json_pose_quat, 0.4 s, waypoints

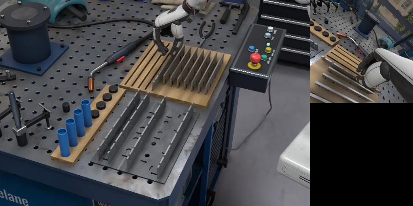R 768 -19 92, -4 -1 -100, 96 29 -4, 10, tips 22 51 176, 33 82 178, 9 82 178, -14 57 94, -30 56 84. Base. Camera -189 1246 1129, 49 -60 -63, -78 -63 0
{"arm": {"position": [0.768, -0.019, 0.092], "rotation": [0.012, -0.597, -0.802, 0.015], "gripper": 0.010, "thumb": [0.022, 0.051, 0.176], "index": [0.033, 0.082, 0.178], "middle": [0.009, 0.082, 0.178], "ring": [-0.014, 0.057, 0.094], "little": [-0.030, 0.056, 0.084]}, "base": [0.000, 0.000, 0.000]}

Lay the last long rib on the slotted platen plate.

{"arm": {"position": [0.769, -0.019, 0.055], "rotation": [0.013, -0.594, -0.804, 0.016], "gripper": 0.009, "ring": [-0.014, 0.057, 0.093], "little": [-0.030, 0.055, 0.084]}}
